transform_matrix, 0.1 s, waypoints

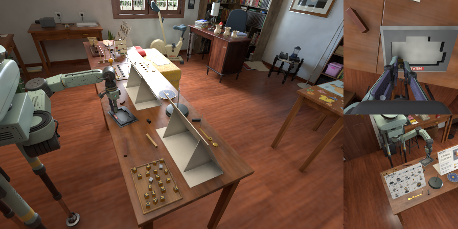R 564 325 46, 0 -1 -100, 24 -97 1, 12. Base. Camera 457 -680 746, 37 71 -60, 90 -42 6
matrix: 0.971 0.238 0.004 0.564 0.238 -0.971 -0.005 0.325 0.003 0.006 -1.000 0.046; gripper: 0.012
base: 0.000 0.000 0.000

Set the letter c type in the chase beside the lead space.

matrix: 0.969 0.247 -0.003 0.562 0.247 -0.969 -0.001 0.326 -0.004 0.000 -1.000 0.043; gripper: 0.009
